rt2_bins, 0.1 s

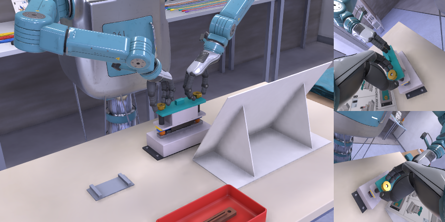R 420 -70 163, 0 0 -100, -35 94 0, 39, tips 16 19 124, 24 74 125, 7 74 125. L 420 70 160, 0 1 -100, -17 98 1, 39, tips 15 -20 124, 23 -74 125, 7 -74 125. Base. Camera 1405 -694 713, -75 49 -44, 56 83 -3

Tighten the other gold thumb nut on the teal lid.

0 128 128 127 129 128 146 150 128 128 128 128 128 128 128 128 128 128 128 128 128 128 145 151 128 128 128 128 128 128 128 128 128 128 128 128
